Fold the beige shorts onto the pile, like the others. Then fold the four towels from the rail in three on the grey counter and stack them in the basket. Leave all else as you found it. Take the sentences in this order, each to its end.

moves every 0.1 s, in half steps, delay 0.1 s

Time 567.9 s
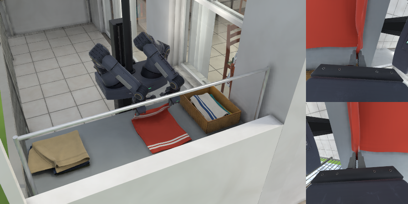C538 R477817624483593533541537417006e431711621 L528817650483593534459463583005e488714667

R512528476513500505500e516560463 L515526475515500506500
R512526476513500505500e520556470 L512528476513500505500
R512526478513500507500e518560471 L512528478513500507500
R511526480511500507500e513562472 L511526480511500507500
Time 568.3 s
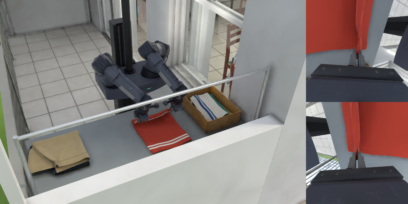C538 R480822619479589542540547421006e433720616 L531822645480589542460454579005e493722661

R511528480509500504500 L511526482511500507500
R509526482507500504500 L510526484509500504500
R508526484507500504500 L510526484507500504500
R508524485507500504500 L508524484507500504500
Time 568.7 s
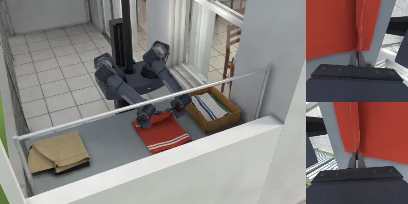C538 R482829614476584549537554425006e438734610 L533829640476584549463445575005e501733654

R507522487507500504500 L508522485507498504500
R507520487505500503500 L507520489505500503500
R507518489503500503500e508538494 L506518491503500503500
R503510497 L503510497
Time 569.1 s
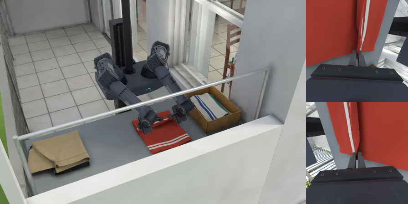C538 R484833611474581552536558427006e441740609 L535833637474581553464441573005e506739652

hold
hold
hold
R500498500498500500505 L500498500499500498515
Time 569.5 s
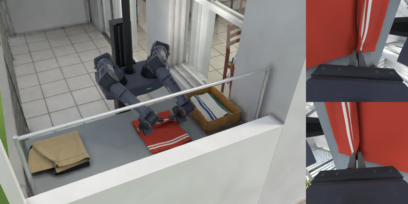C538 R484834611474581552536559427006e441743609 L535834636474581553464441572005e507740652

R500496500497500497519 L500496498495500497520
R500494500495500497500 L500494500493500496500
R500494498493500496534 L500494500493500496526
R500494498493500496500 L500494498493500496500
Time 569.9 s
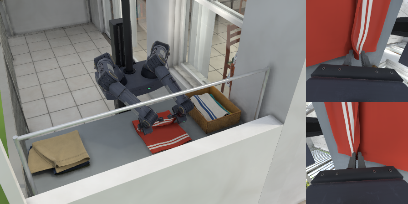C538 R484833610475583549537555425020e440740609 L535833636476584549462445575039e505738652

R500494500493500496531 L500494498493500496511
R500494500493500496500 L500494500495500497500
R500494500495500497500 L502496500495500497500
R502496500496500499500 Le494502500
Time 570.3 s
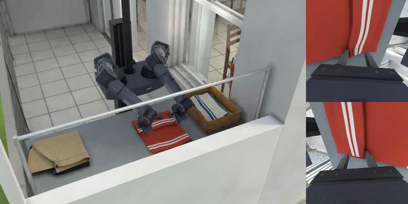C538 R484833610478586545539550423051e438737609 L535833635478586545461450577050e503735653

R501498502 L500498502
hold
hold
R505490489497500497503 L506490491496500499503
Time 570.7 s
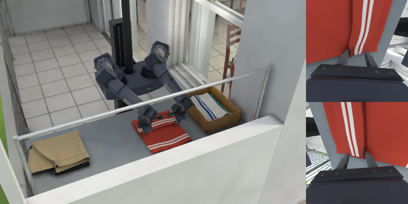C538 R484832610478587545539550422051e438737609 L535833635478587545461450577050e502735653

R512484476491500496497 L512482478490500498500
R516480469489502495500 L516478469486500497500
R519480466487502495495 L519480466487502495495
R521482460485500492504 L523482460485500492500e506498500
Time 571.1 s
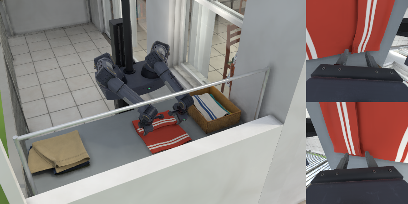C538 R487829604481590539539544419047e438735610 L538829630480590539460457581053e503733654

R522486456484498492500 L524488456484500492490e505504497
R524490448482500491500 L525492449482500491500
R526494445480500491495 L528494447480500491497
R527496443478500490500 L529494443478500490500
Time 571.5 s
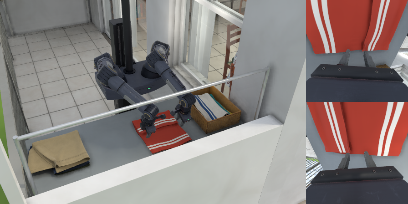C538 R492827594487595528542531415040e439734611 L544827619486595528458469585040e505733654

R527496443478500488500 L531496444478500490500
R526496447480500491500 L527498449480500491500e509512496
R523498450482500491497 L524498453482500491497e505514495
R521506460484500492500 L522504456484500492500
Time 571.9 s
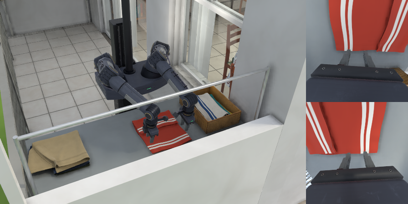C538 R499827580495599512544513411037e441735611 L550826606494599511456487589037e508734653

R515516465485500494500 L520514462485500492500
R514526470489500495500 L516526469489500495500
R511532472491500496500 L514534470491500496500
R509536480493500496500 L512536476493500496500
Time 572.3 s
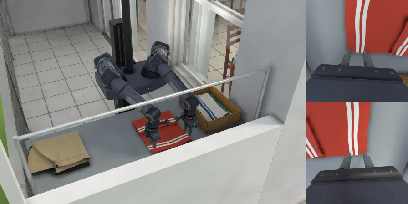C538 R502832573499600503544503410037e444739610 L554832598498600503456497590037e511739652

R508534485493500496503 L509534482493500496503
R504520493 L504520491
hold
hold
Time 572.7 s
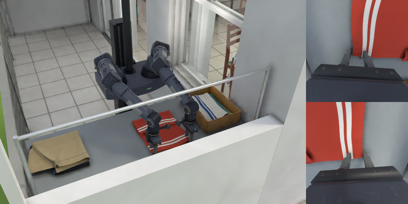C538 R503837570500600500544500410037e445742610 L556837595500600500456500590037e512742651

R500498502500500500503 L499498504500500500503
R500498502500500500496 L500498502500500500496
hold
hold
R501498502500500500506
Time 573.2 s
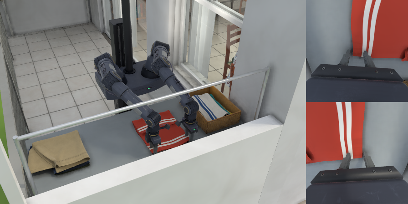C538 R503837570500600500544500410040e445742610 L555837595500600500456500590038e512742651

hold
L499500504
R500504502 L499504504
R500510502 L500506502
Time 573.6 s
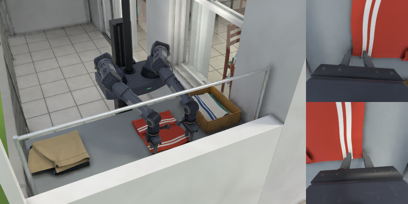C538 R503837570500600500544500410036e445743610 L555837595500600500456500590036e512742651

R498510501
R500508502 L500500502
R499506504 L500500502
R499506504500500500494 L500502502500500500494
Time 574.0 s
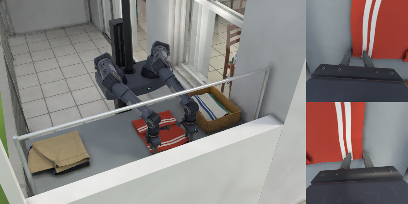C538 R503839570500600500544500410036e445744610 L555838595500600500456500590036e512743651

hold
R499504504
hold
L500500502
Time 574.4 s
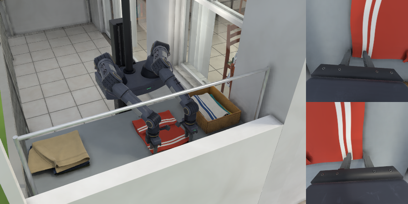C538 R503839570500600500544500410034e445744610 L555838595500600500456500590030e512743651

hold
L500502502
hold
L501502502
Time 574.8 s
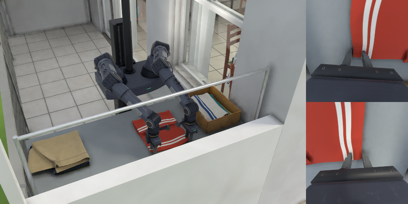C538 R503839570500600500544500410031e445744610 L555839595500600500456500590030e512744651

hold
L500502502
hold
R500506502
L500502502
R500504502
L501504502
hold
L500502502
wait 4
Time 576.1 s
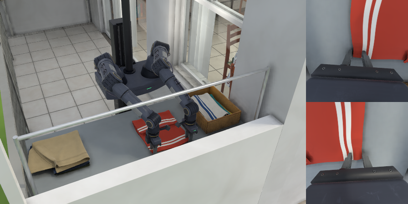C538 R503839570500600500544500410031e445744610 L555839595500600500456500590030e513744651

hold
hold
hold
hold
hold
L500504502
hold
hold
L500502502
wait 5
L500504502
hold
hold
L500502502
hold
hold
hold
L500504502
hold
hold
L500502502
R500506502
hold
R500504502
R500504502498500500493 L500504502500500500493
hold
hold
R500506502500500500504
L501502502
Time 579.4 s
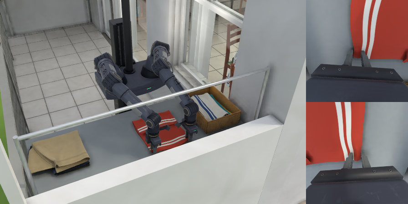C538 R503839570501600500544500410024e445744610 L555839595500600500456500590024e513744651

hold
R500504502500500500494 L501504502498500500494
hold
L500502500
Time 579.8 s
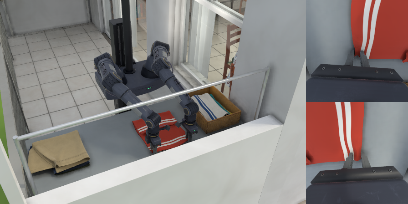C538 R503839570501600500544500410025e445744610 L555839595500600500456500590019e513744651

hold
R499506504
hold
R499504504500500502494 L501504502500500500493
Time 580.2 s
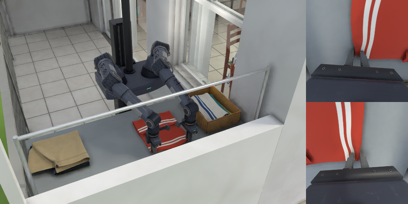C538 R503839570501600500544500410018e445744610 L555839595500600500456500590018e513744651

hold
R500504502500500500500 L500502502
L500502502498498500504
R500506502
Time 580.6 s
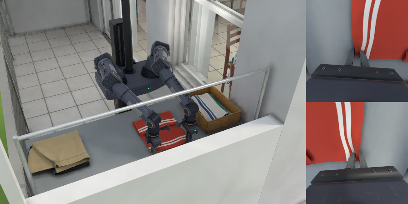C538 R503839570500600500544500410013e445744610 L555839595500600500456500590012e513744651

hold
R500504502500500500496 L501504502500500500495
hold
R500504502500500500496
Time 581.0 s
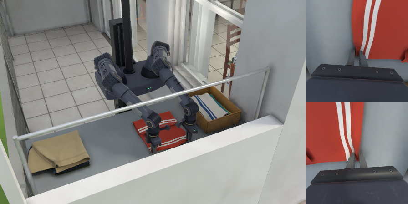C538 R503839570500600500544500410013e445744610 L555839595500600500456500590007e513744651

hold
L500502502
R500506502498500500497
hold
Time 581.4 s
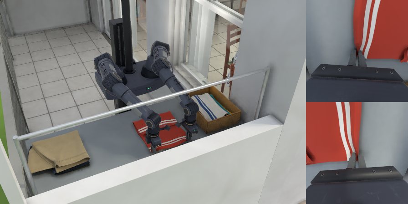C538 R503839570501600500544500410005e445744610 L555839595500600500456500590007e513744651

R497504503500500500503
R497504503500500502495 L501504502500500500495
hold
hold
hold
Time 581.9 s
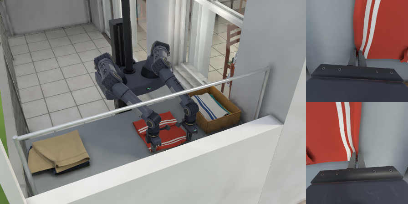C538 R503839570500600500544500410006e445744610 L555839595500600500456500590004e513744651

R500506502 L500502502
R500506502500500500500
hold
hold
R500504502 L501504502
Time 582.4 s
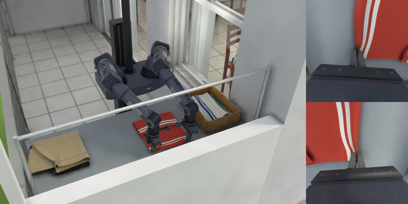C538 R503839570500600500544500410004e445744610 L555839595500600500456500590004e513744651

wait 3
R499496504 L499492504
R497486503 L499482504
R497476505 L499476506
R496472507 L498472508
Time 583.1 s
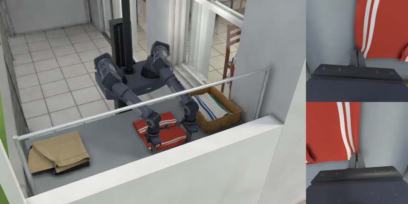C538 R503836571500600500544500410004e444742610 L555836595500600500456500590004e512741651

R498472510 L498472510
R498472510500498500500 L497472512
R496472509 L497472512
R495474511 L495472511
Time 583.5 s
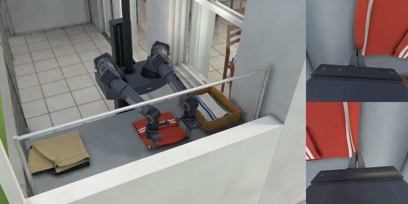C538 R502831572500600500545500411004e442737610 L555830597500600500456500590004e511736653

R495472513 L494472515
R494470517498500500500 L494472517498500500500e483480508
R491468518496500499500 L493470519496500499500
R488470522496500499500 L490470522497500497500
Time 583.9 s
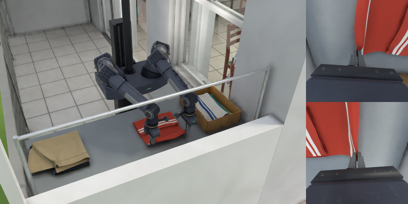C538 R501825575501600499545499411004e440733611 L553825600500600499456501590004e508732654

R487470526495500497500 L489470526495500497500
R487472528493500496500 L489472528493500496500
R486474530493500496500 L486474530493500496500
R486478530492500498500 L486480530495500497500
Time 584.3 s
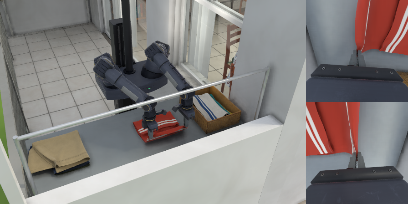C538 R498819581503600494545493411004e434722614 L550818606503600493456507589004e501721659

R486486530494500499500 L488486530495500497500
R486490531495500497500 L488490530495500497500e477478517
R485494533495500497500 L485494533495500497500e475480516
R483496535495500497500 L483496535495500497500e479478519
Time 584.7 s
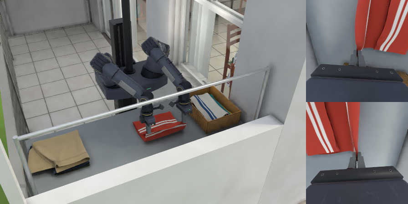C538 R495816587505599490544488411004e430716618 L547816612505599489456512589004e496715664

R482496537494500499500 L484496537495500497500e484476521
R482496537494500499500 L484496537497500497500e484478521
R482496537 L482496539496500499500e486478521
R482498539497500497500 L482498539496500499500e486478521
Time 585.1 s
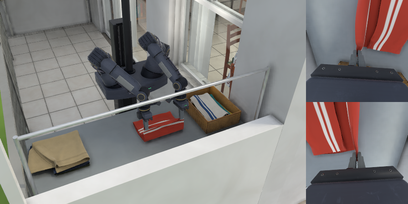C538 R491816594507599486544485412004e427710621 L544816619507599486456516589003e493710669

R482498539495500497500 L482498539495500497500e488476522
R482496539494500499500 L482498539495500497500e488478522
R484496537494500499500 L484498537497500497500
R485498535 L484500537497500497500
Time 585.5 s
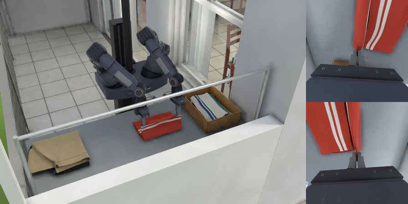C538 R487816601508598483544481412004e426706624 L540816626508598483457519588003e491705673

R483502535497500497500 L485502535494500499500
R485506535495500497500e508480518 L485504533494500499500
R485508533494500499500 L485510533497500497500
R486512531494500499500 L485514533497500497500
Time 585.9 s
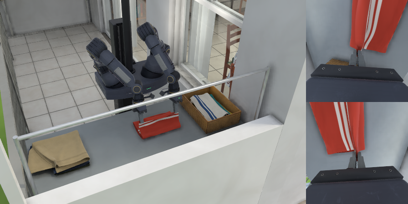C538 R484817610510597479543477413004e427701629 L536817634510597479457524587003e491699678

R486518530495500497500 L486518531497500497500e515490508
R486520530 L488520530494500499500e526490504
R486520530496500499500 L488522530494500499500e539488502
R489520528494500499500 L489520528e557484502
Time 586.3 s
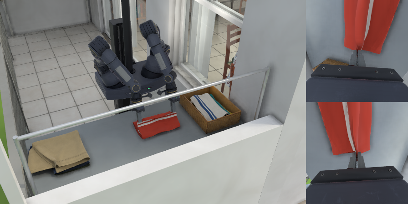C538 R481821615512596476543474414004e430700630 L533821640512596475457528586003e497696680

R489520526494500499500 L489522528499500498500e586484503
R489520526497500497500 L489522528e622486506
R490518524497500497500 L490518524496500499500e637498506
R488518522 L492516523e614510504
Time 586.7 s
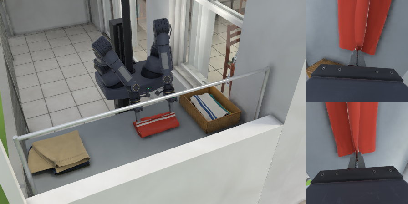C538 R478826621514595474542470414004e433701629 L531826646513596474458529586003e521694681

R489518520498500500500 L493518519496500499500
R489518518496500499500 L492518516
R492518516 L492518516499500498500
R492518516 L492518516499500498500
